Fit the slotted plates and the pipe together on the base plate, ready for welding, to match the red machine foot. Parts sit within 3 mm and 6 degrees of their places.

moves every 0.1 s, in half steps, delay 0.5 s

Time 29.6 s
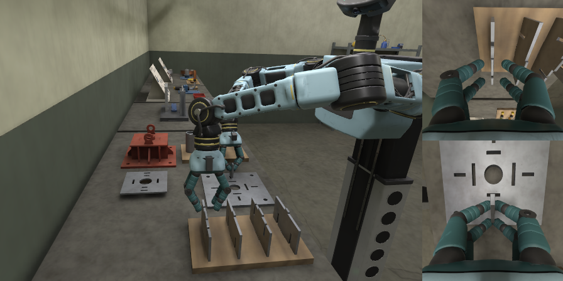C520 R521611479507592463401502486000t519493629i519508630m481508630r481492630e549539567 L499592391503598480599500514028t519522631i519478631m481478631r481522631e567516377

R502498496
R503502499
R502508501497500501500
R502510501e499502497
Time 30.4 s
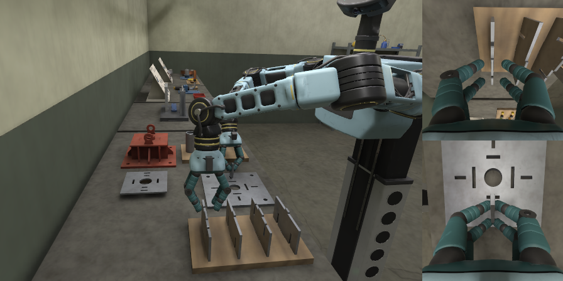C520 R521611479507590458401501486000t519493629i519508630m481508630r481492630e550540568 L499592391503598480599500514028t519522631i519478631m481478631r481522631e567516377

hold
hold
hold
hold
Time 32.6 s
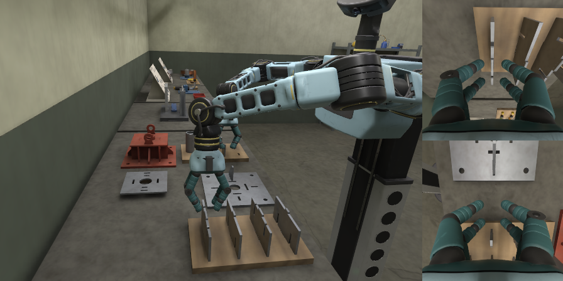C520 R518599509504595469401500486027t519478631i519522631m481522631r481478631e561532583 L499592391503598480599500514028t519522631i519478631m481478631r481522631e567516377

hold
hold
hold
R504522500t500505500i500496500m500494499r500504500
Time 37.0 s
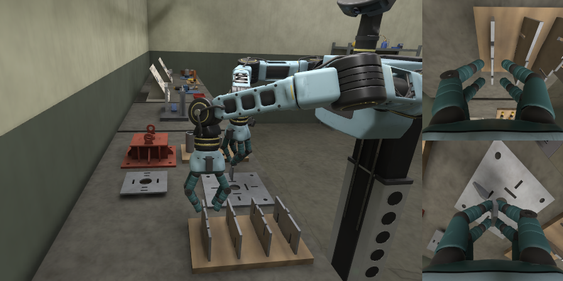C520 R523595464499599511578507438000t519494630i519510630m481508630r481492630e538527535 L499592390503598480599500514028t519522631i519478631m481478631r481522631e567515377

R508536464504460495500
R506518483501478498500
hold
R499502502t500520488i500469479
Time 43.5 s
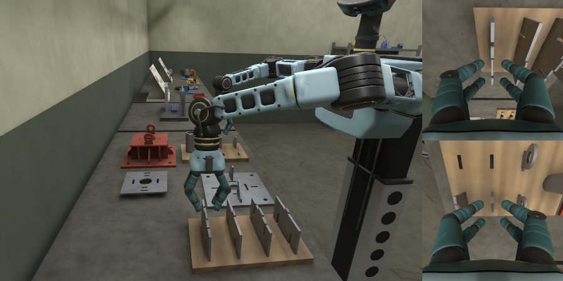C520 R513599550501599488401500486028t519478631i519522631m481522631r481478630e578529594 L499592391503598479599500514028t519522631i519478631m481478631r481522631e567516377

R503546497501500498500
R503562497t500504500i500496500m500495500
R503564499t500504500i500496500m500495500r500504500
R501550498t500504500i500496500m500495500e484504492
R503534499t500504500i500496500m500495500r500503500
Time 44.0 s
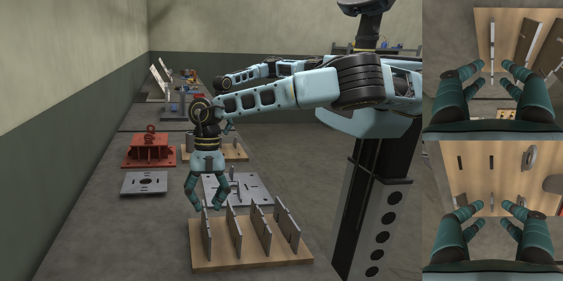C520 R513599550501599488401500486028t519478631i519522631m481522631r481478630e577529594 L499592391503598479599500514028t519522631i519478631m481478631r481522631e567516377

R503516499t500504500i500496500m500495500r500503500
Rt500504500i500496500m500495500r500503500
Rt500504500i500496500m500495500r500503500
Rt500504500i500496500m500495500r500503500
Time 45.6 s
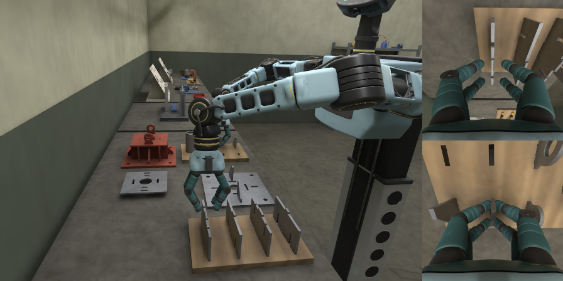C520 R513612549502599488401501486000t519493630i519509630m481506630r481490630e574531592 L499592391503598479599500514028t519522631i519478631m481478631r481522631e567516377

R492496366504436502500
R492500362502434501500e410500418
R492498362500434500500
R492496362500434500500
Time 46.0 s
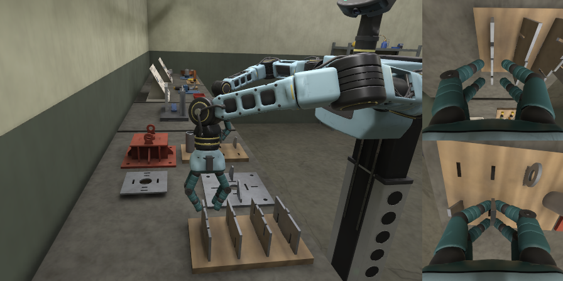C520 R512603542503599490404500473000t519493630i519509630m481506630r481490630e572529592 L499592391503598479599500514028t519522631i519478631m481478631r481522631e567516377

R494498361499432502500
R494498361500432500500
R492502362498434499500e445508375
R491504363498434499500
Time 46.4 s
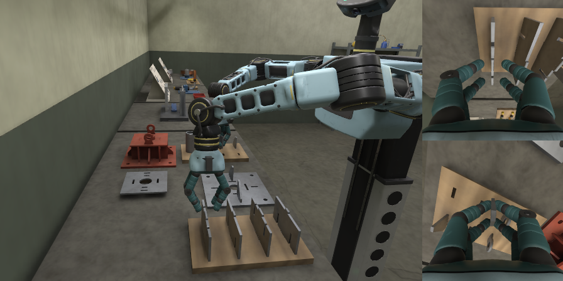C520 R510602519506600494421501438000t519493630i519509630m481506630r481490630e558530581 L499592391503598479599500514028t519522631i519478631m481478631r481522631e567516377

R492514366498436499500
R493526369496436498500
R493536382496444498500
R495540401496452498500
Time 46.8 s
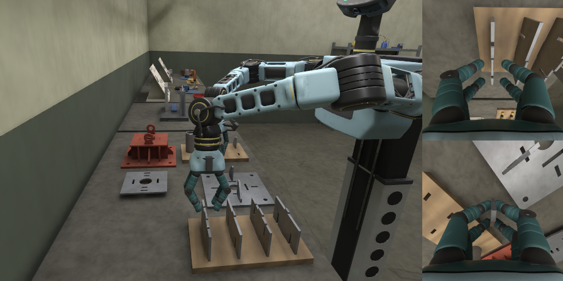C520 R508602494508600497453502412000t519493630i519509630m481506630r481490630e545531562 L499592391503598479599500514028t519522631i519478631m481478631r481522631e567516377

R497534430497466501500
R500526458497478501500
R499514484
R499506497
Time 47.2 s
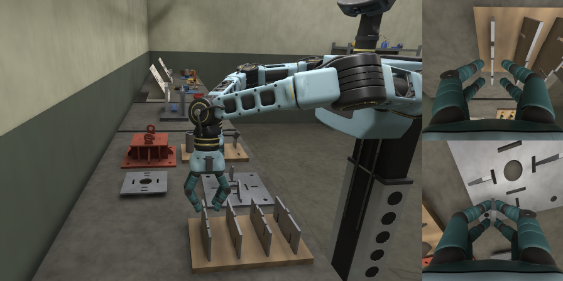C520 R506606470511599501492502400000t519493630i519509630m481506630r481490630e538534538 L499592390503598480599500514028t519522631i519478631m481478631r481522631e567515377

hold
R501498503499500502500
hold
R503498503499498502500
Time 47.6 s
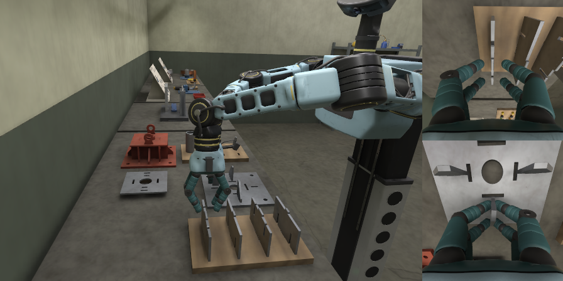C520 R506612457513599502512501401000t519493630i519509630m481506630r481490630e540539520 L499592390503598480599500514028t519522631i519478631m481478631r481522631e567515377

R500500504499492502500
R500500504497484503500
R500502504
R503502503497492501500
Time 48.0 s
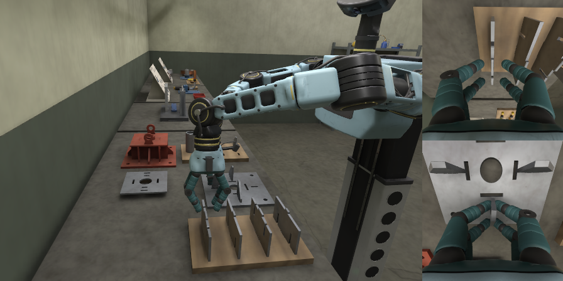C520 R506612457512599502513500401000t519493630i519509630m481506630r481490630e540539519 L499592390503598480599500514028t519522631i519478631m481478631r481522631e567515377

R503506503
R504508502e502502492
R504510502e501500489
R504512502
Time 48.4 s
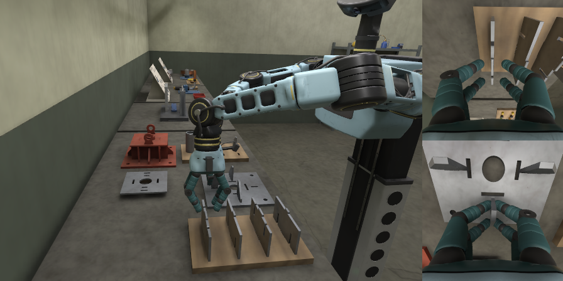C520 R505612457510599501519499402000t519493630i519509630m481506630r481490630e540539519 L499592390503598480599500514028t519522631i519478631m481478631r481522631e567515377

R501510503
R501506503
hold
hold
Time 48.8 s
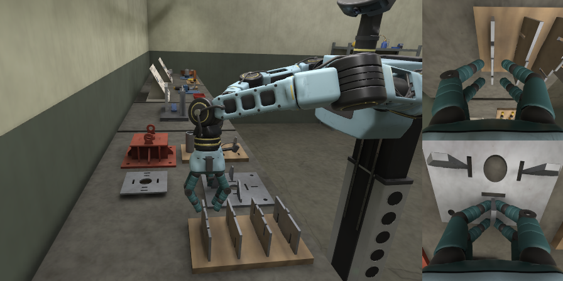C520 R505614457510599501521499402000t519493630i519509630m481506630r481490630e540540520 L499592390503598480599500514028t519522631i519478631m481478631r481522631e567515377

Rt500510495i500483491m500483491r500516492 L502516501t500495500i500505500m500505500r500495500
Rt500500501i500501500m500500501r500499500 L502536501
R503498503t500498500i500502500m500502500r500498500 L502550501t500495500i500505500m500505500r500495500
R503496503t500496500i500504500m500504500r500496500 L502550501t500494500i500505500m500505500r500495500
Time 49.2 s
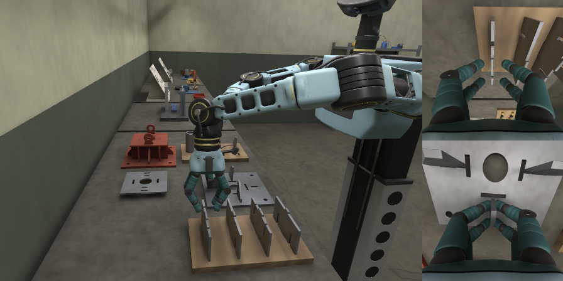C520 R505616457510599501521499402000t519493630i519509630m481506630r481490630e540540519 L499592390503598480599500514028t519522631i519478631m481478631r481522631e567515377

R503490503t500489500i500510500m500513499r500490500 L503540503t500495500i500505500m500505500r500495500
R503478503t500487500i500512500m500515499r500488500 L503526503499500502500t500494500i500505500m500505500r500495500
R503452503t500491501i500509501m500511500r500493501 L504514502t500494500i500505500m500505500r500495500
R505428509500498500500i500504500 Lt500494500i500505500m500505500r500495500
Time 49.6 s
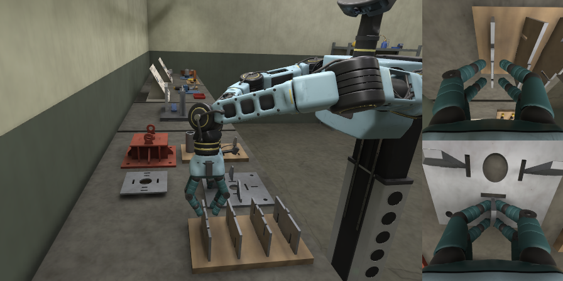C520 R505616457510599501521499402002t519491631i519510630m481507631r481489630e540540519 L499596390503598480599500514020t519518631i519482631m481482631r481518631e566517378

R508412526497490501500 Lt500494500i500505500m500505500r500495500
R514410551496478500500 Lt500500499i500501500m500501500r500495500
R523426583490464502500e495458610 Lt500495497i500507497m500507497r500494497
R532448612488450501500 Lt500486493i500520490m500520490r500482490
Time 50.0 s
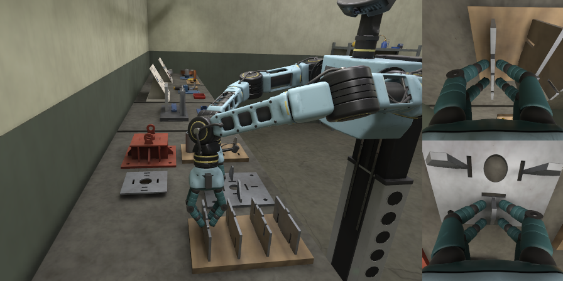C520 R505613457510599501521499402023t519480631i519520631m481519631r481479630e540539520 L499603390503598479599500514008t519512631i519487631m481487631r481513631e565521378

R536468631486442502500 Lt500479488i500530481m500530481r500472481
R540480642486438502500 L503496503t500477487i500533478m500533478r500469479
R541490645487436505500 L503490503
R543496646486436507500e570496638 L503480503
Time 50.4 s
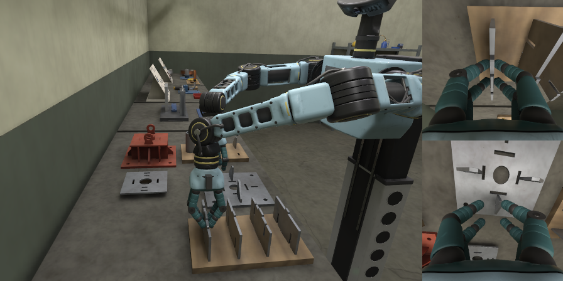C520 R507599463509600500529497404027t519478631i519522631m481522631r481478631e538533528 L499603390502598479599500514004t519509632i519489632m481489632r481509632e565521378

R543500646486436507500 L504456506
R542500647488436508500 L507432514
R542502647487436509500 L511410534
R543504646489436510500 L515396553
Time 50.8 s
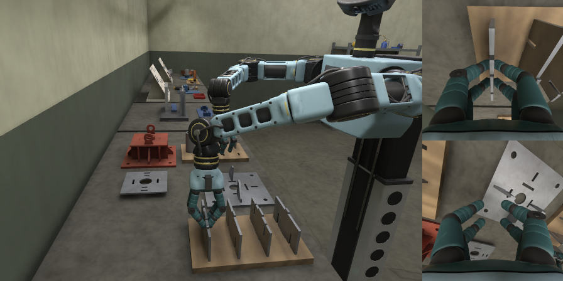C520 R512593485507600493560490421027t519478631i519522631m481522631r481478631e541529554 L499603390503598479599500514000t519507630i519491631m481491631r481507630e565521378

R541510645488436512500 L522400581e499448522
R540516642490438513500 L525416602e490454535
R537524634490442513500 L530442620e483466547
R535528620491448514500 L534464631e476476557
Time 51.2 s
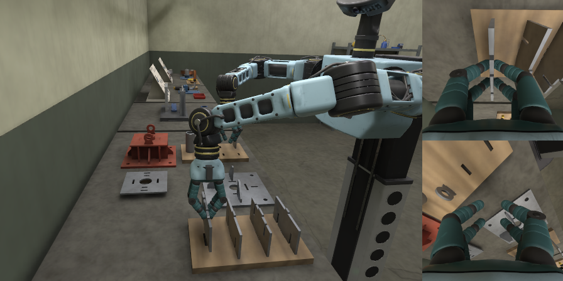C520 R519592511505599487586489451027t519478631i519522631m481522631r481478631e556528579 L499596392502598479599501514000t519507630i519491631m481491631r481507630e566518378

R529524590495460511500 L535482638
R520516562497472507500 L536492640501502498500
R512508532498484504500 L536502640
L537512639e472506584
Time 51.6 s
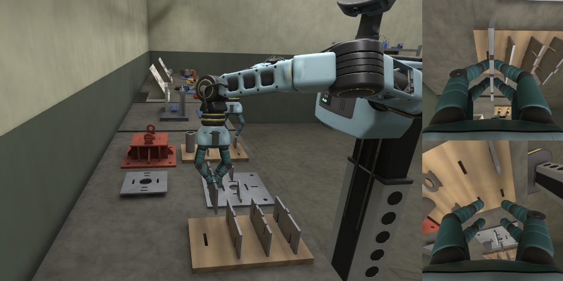C520 R526594536504598481599494488027t519478631i519522631m481522631r481478631e579529595 L502580407502598479599501514000t519507630i519491631m481491631r481507630e567510380

R504500502 L535526629e474514585
L531542614e477524582
L527560585e480538566
L518574557e485542551
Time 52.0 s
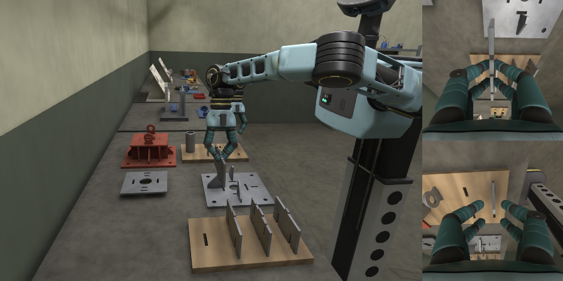C520 R530599552503597477599500512027t519478631i519522631m481522631r481478631e594528600 L508577431502598479599501513000t519507630i519491631m481491631r481507630e562507390

L511582529e488544534
L507580510e490546522
L503564499e493536515
L503544497
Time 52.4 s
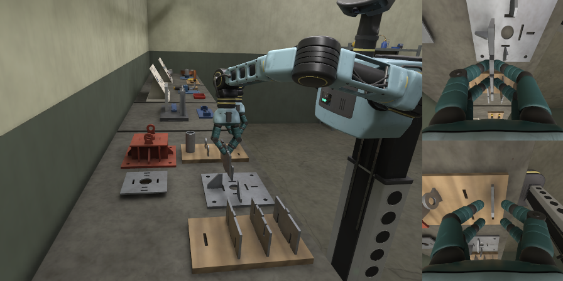C520 R530599553503597477599500514027t519478631i519522631m481522631r481478631e595528600 L513583454503598478599500513000t519507630i519491631m481491631r481507630e558509405

L501520498
L503506497t500479488i500533477
hold
hold
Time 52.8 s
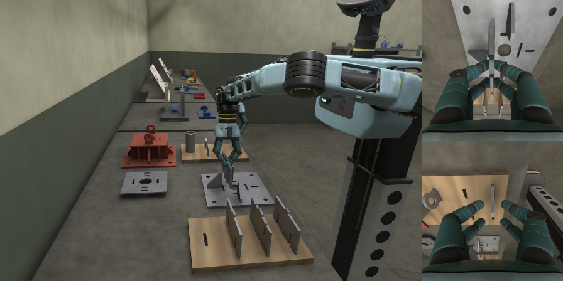C520 R530599553503597477599500514027t519478631i519522631m481522631r481478631e595528600 L515597460503598479599500513000t519507630i519491631m481491631r481507630e555516412

hold
L495496496501502503500
L492498494500502504500
L492498494
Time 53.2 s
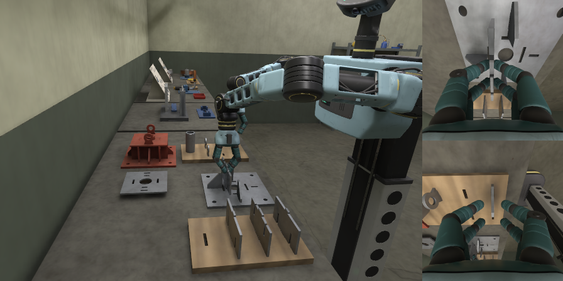C520 R530599553503597477599500514027t519478631i519522631m481522631r481478631e595528600 L515602460503598479599500513000t519507630i519491631m481491631r481507630e555520413

L494498495
L497498497
L501500498
L503504499
L503506499
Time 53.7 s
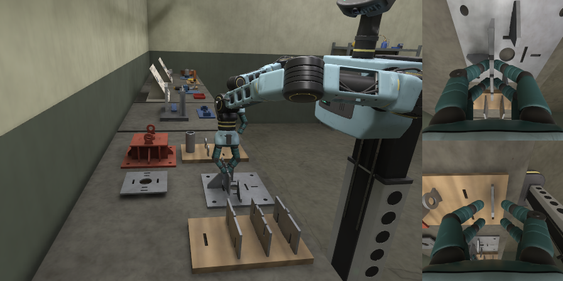C520 R530599553503597477599500514027t519478631i519522631m481522631r481478631e595528600 L514602459502598479599501512000t519507630i519491631m481491631r481507630e555520412

L503508499
L503508499
L504508500
L503506497
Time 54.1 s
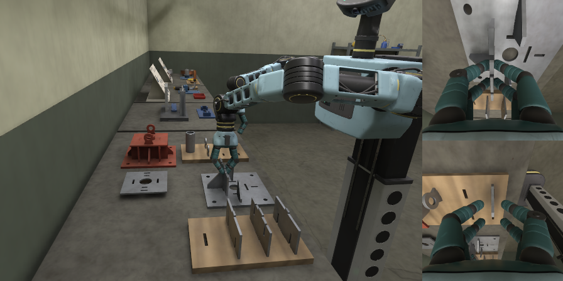C520 R530599553503597477599500514027t519478631i519522631m481522631r481478631e595528600 L513603459501598479599502512000t519507630i519491631m481491631r481507630e555520413

L503502497
hold
hold
R502522496t500506500i500496500m500496500r500505500 L503502499t500484492i500526484m500526484r500476486
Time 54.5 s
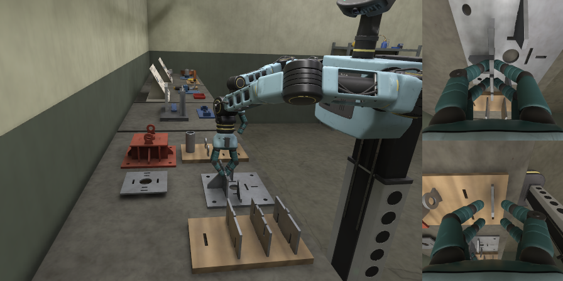C520 R530599553503597477599500514027t519478631i519522631m481522631r481478631e595528600 L513605459501598479599502512000t519507630i519491631m481491631r481507630e555521413

R501544494502500501500 Lt500495498i500510496m500509496r500491496
R503560493t500506500i500496500m500496500r500505500 L503500499t500501500i500499500m500499500r500501500
R503562495t500506500i500496501m500496501r500505500 L502498496t500503500i500497500m500497500r500503500
R502550496t500506500i500496501m500496501r500505500 L503490497t500505500i500495500m500495500r500505500
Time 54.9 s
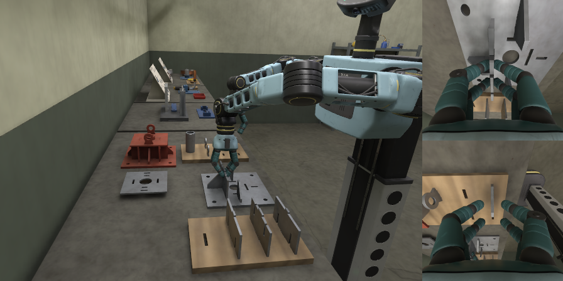C520 R530599553503597477599500514027t519478631i519522631m481522631r481478631e595528600 L513606459501598479599502512000t519507630i519491631m481492631r481507630e555522413

R503534497t500506500i500496500m500495500r500505500 L504480495t500514500i500487500m500487500r500514500
R503516499t500506500i500494500m500494500r500505500 L507460485i500489500m500489500
Rt500506500i500494500m500494500r500505500 L513442468t500508500i500493500m500493500r500509500
Ri500495500m500494500r500505500 L522432439r500503500e514448436
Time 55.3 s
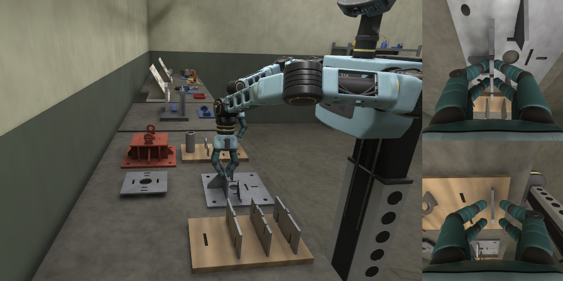C520 R530605552503597478599500514018t519484631i519518631m481519631r481482631e593529599 L513605459501598479599502512002t519508631i519490631m481490631r481508631e555522413

Rt500500499i500499500m500494500r500505500 L531436409501500498500e525442412
Rt500503499i500497499m500497499r500502500 L540452382e536450393
Rt500512494i500485493m500486493r500513493 L543470365e548464383
Rt500520490i500473485m500474485r500525485 L546484358499498497500e557476383
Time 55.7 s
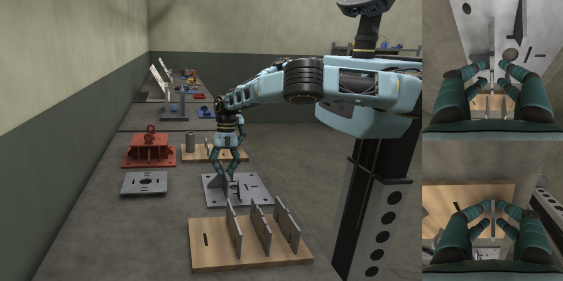C520 R530613552503597478599500514007t519491632i519514631m481514631r481488631e590530599 L513602458501598479599502512023t519520631i519480631m481480631r481519631e555520412

Rt500524485i500466477m500467477r500533477 L548494355e564490386
R503492499r500531478 L550500354500498496500e573498391
R503482497t500523486 L549504355
R503462493502502501500i500467478m500468478 L546508367499498497500e581524407
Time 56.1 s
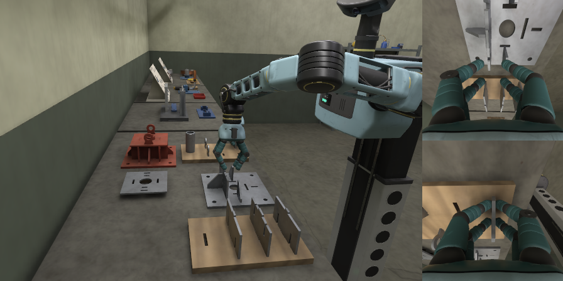C520 R530613552503597478599500514003t519492632i519512632m481510632r481491632e590530599 L518592444500598480599502512028t519522631i519478631m481478631r481522631e559510397

R504446486502508501500t500522487 L540512384e573532424
R506438463503518499500 L531514415e552530449
R510440436503530497500 L521514446e531526470
R511454406506546496500 L511510472
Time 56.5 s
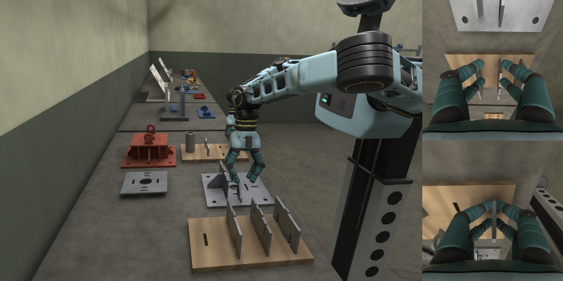C520 R530613552503597478599500514000t519495631i519510631m481509631r481493631e590529599 L525590419501598480599502512028t519522631i519478631m481478631r481522631e571507375

R515468383506558496500
R517482369505566498500
R519490363504568500500e401510461
R520494362503570499500e388508446
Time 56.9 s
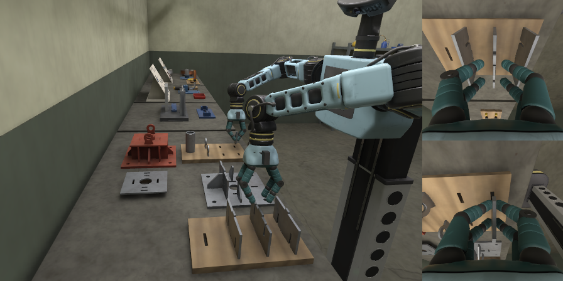C520 R531605549501598479600500509000t519495631i519510631m481508631r481493630e592528599 L532591398502598481599501513028t519522631i519478631m481478631r481522631e585511360

R522496362502570501500e380506427
R522498362501570503500
R520500362498570504500
R520504362498570504500
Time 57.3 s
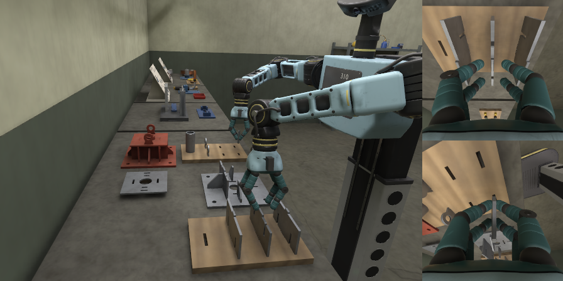C520 R532599530497599483597499477000t519495631i519510631m481508631r481493630e583529597 L533593395502598480599501513028t519522631i519478631m481478631r481522631e587513358

R519510363496570505500
R519524368496566505500
R518540376495564506500e446540360
R517550391495556506500
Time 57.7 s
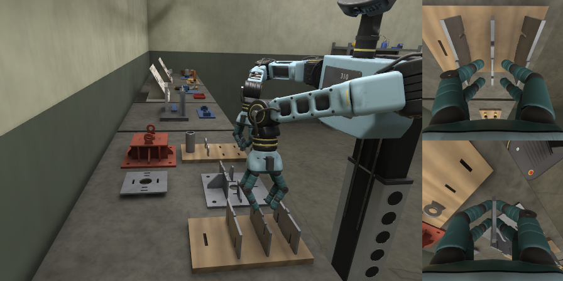C520 R535598506490599489579501438000t519495631i519510631m481508631r481493630e562531584 L533593395502598480599501513028t519522631i519478631m481478631r481522631e587513358

R514554407495548506500
R512546437496534505500
R507534461495522502500
R503518484497510503500
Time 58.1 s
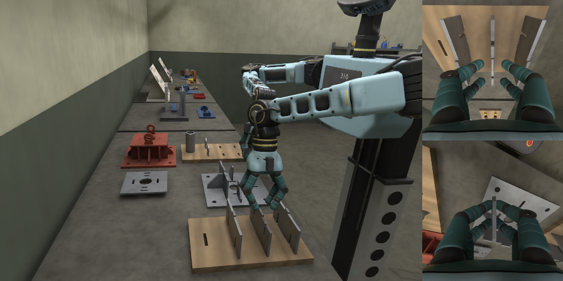C520 R538600481483598494546502411000t519495631i519510631m481508631r481493630e545537561 L533593395502598480599501513028t519522631i519478631m481478631r481522631e587513358

R502508496
hold
hold
hold
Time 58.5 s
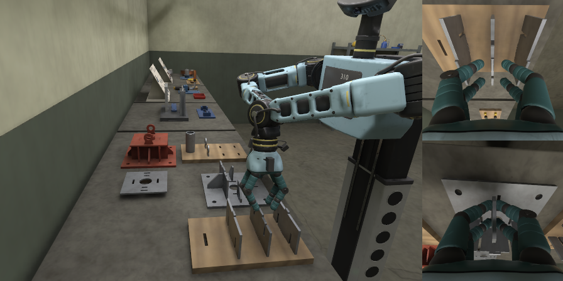C520 R541609464479598498517502402000t519495631i519510631m481508631r481493630e540544540 L533593394502598480599501513028t519522631i519478631m481478631r481522631e587513358

hold
hold
R499500506 L500498504
hold
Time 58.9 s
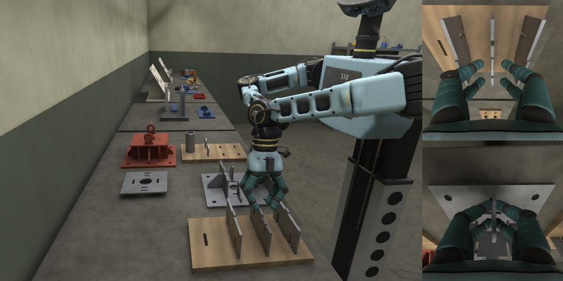C520 R541612461477597498513501401000t519495631i519510631m481508631r481493630e541546537 L533593395502598480599501513028t519522631i519478631m481478631r481522631e587513358

hold
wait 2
R504500506496494500500
R504500506492490498500
R503502508
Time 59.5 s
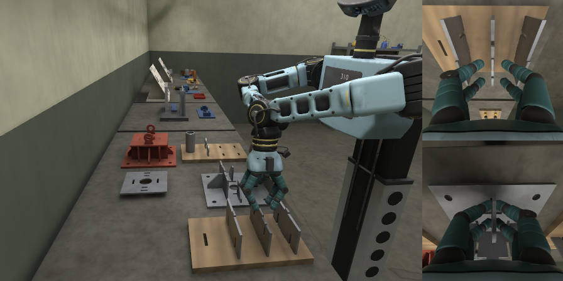C520 R541612462477597498513500401000t519495631i519510631m481508631r481493630e541546538 L533593395502598480599501513028t519522631i519478631m481478631r481522631e587513358

R503504503
R503506503498498499500
R502508501t500521488i500466477m500468477
R502510501
R501512503
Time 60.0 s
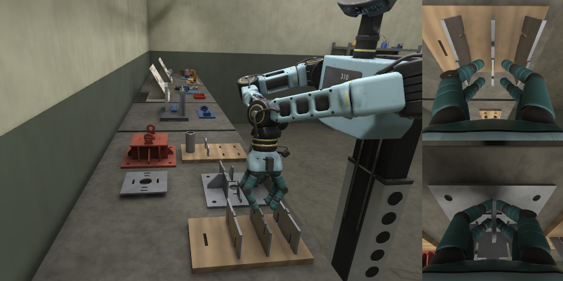C520 R541612462478597495516498401000t519495631i519510631m481508631r481493630e541546540 L533593395502598480599501513028t519522631i519478631m481478631r481522631e587513358

R501510503
R501508503
hold
hold
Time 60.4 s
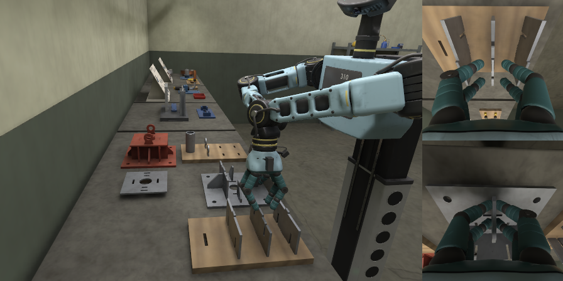C520 R541613462479597493518497402000t519495631i519510631m481508631r481493630e541547541 L533593395502598480599501513028t519522631i519478631m481478631r481522631e587513358

hold
Rt500511495i500481491m500482491r500517491 L501516503t500496500i500506500m500505500r500495500
R503500503t500499500i500499500m500500501r500499500 L503534503499498497500
R503498503t500498500i500502500m500502500r500498500 L503546503t500496500i500506500m500505500r500495500
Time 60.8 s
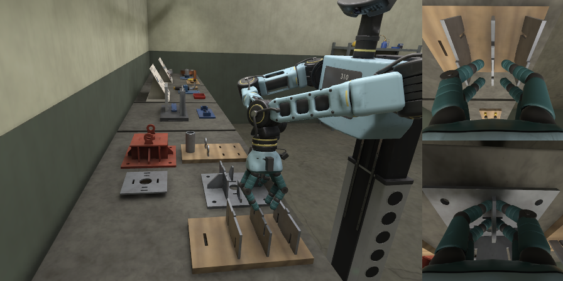C520 R541615462479597493518496402000t519495631i519510631m481508631r481493630e541547541 L533593395502598480599501513028t519522631i519478631m481478631r481522631e587513358

R501496503t500496500i500504500m500504500r500496500 L501546503t500496500i500506500m500505500r500495500
R501490503t500489499i500510499m500510499r500490500 L501536503t500496500i500506500m500505500r500495500e490524502
R501480503t500477500i500524499m500523499r500477500 L503524503t500496500i500506500m500505500r500495500e496524498
R500458504i500518500m500518500r500481500 L504512502t500496500i500506500m500505500r500495500
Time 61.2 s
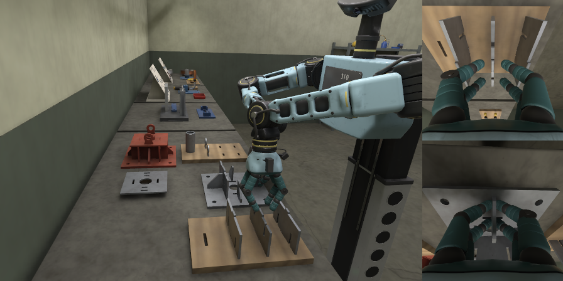C520 R541615462479597492518496402000t519494631i519510631m481509631r481493631e541547541 L533594395502598480599500513024t519520631i519480631m481480631r481520631e586514359

R496436509i500510500 Lt500496500i500506500m500505500r500495500
R482418525501500498500 Lt500496500i500501500m500505500r500495500
R465410543502502496500 Lt500496500m500505500r500501500
R446414565503502495500 Lm500501500r500501500
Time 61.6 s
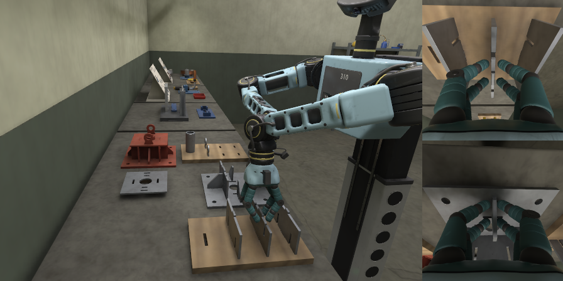C520 R541614462479597493518496402015t519486631i519517631m481516631r481485631e541547541 L533602395504598480599499514012t519515631i519487631m481486631r481514631e584517360

R432426581503502493500e515454577 Lt500493497i500516493m500513494r500487494
R419446593503502493500e523460583 Lt500485492i500528484m500525485r500474486
R414462599503502493500 Lt500479487i500535476m500533476r500467478
R413478603504502491500 L502494501i500533477m500532478r500468479
